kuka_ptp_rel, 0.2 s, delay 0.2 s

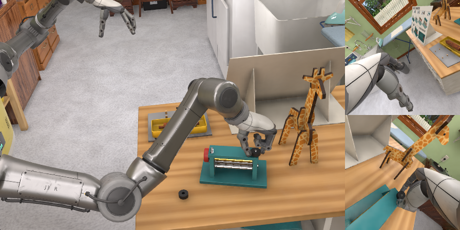R joints 59 15 -14 75 17 -93 27, 816 -168 108, -2 2 -100, 100 -1 -2, 11, tips 15 32 134, 17 70 135, 7 48 71, -11 45 62. L joints 15 82 22 130 82 -96 40, 490 464 266, 0 0 -100, -100 0 0, 104, tips 9 10 133, 25 -112 135, 6 -113 135, -11 -113 131. Torso joints 642. Camera 510 -903 758, 10 83 -55, 98 -17 -8

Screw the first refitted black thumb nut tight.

R: PTP_REL {A1 0.74, A2 -2.05, A3 -0.87, A4 -1.92, A5 -7.60, A6 -2.90, A7 10.75}
R: GRIP(0.0)
R: SET_ring({ring_x 0.0, ring_y 1.4, ring_z -0.2})
